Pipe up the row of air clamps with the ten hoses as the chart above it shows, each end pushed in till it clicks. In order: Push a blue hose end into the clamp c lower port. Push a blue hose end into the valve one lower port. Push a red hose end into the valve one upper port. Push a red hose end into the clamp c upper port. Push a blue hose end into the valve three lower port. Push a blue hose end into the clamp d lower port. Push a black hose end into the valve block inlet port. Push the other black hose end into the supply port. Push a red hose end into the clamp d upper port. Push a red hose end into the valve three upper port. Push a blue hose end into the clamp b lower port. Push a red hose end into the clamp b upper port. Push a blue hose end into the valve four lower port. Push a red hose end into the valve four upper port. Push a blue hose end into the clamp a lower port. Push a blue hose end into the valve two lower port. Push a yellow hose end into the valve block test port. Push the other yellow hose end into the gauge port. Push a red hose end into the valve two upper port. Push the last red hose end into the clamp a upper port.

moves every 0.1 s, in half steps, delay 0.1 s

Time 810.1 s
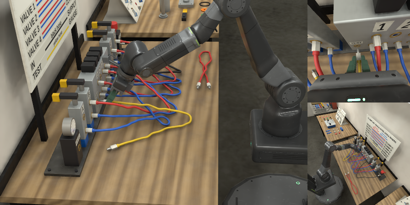C533 R446738624448585507512500599015e556642619

R500496498499500492500
R498496498499500492500
R498498498499500494500
R498498500
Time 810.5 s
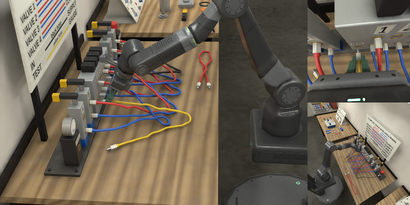C533 R445738623453588506512500599015e554643619

R494498501500500498500
R490500501
R490502503
hold
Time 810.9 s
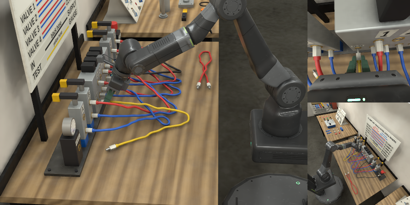C533 R443738623454589506512500599015e552644619

hold
hold
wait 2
R502498498
hold
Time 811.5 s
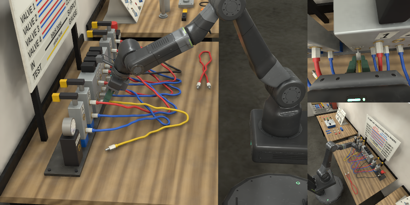C533 R443738623454589506512500599015e552644619

hold
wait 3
R494500503
R488500504
R482498502
